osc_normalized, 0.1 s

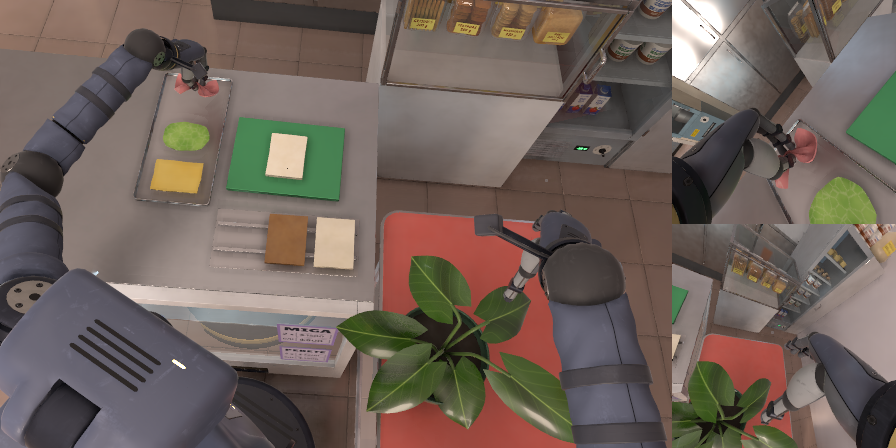R 497 -292 412, 0 0 -100, 100 0 0, 96, tips 15 -12 123, 21 106 124, 4 106 125, -13 107 122, -28 104 102. L 667 471 97, 1 0 -100, -99 -13 -1, 3, tips 17 -33 124, 24 -51 125, 6 -51 124, -10 -43 56, -22 -42 51. Base. Camera 110 -158 1072, 39 16 -91, 52 -85 7

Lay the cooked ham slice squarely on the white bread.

[0.000, 0.000, 0.000, 0.000, 0.000, 0.000, -1.00, 0.000, 0.000, 0.000, 0.000, 0.000, 0.000, 0.000, 0.000, 0.000, 0.000, 0.000, 0.000, 0.000, 0.000, 0.000, -0.001, -0.100, 0.005, -0.008, -0.008, -0.124, 1.00, 0.000, 0.000, 0.000, 0.000, 0.000, 0.000, 0.000, 0.000, 0.000, 0.000, 0.000, 0.000, 0.000, 0.000, 0.000, 0.000, 0.000, 0.000]
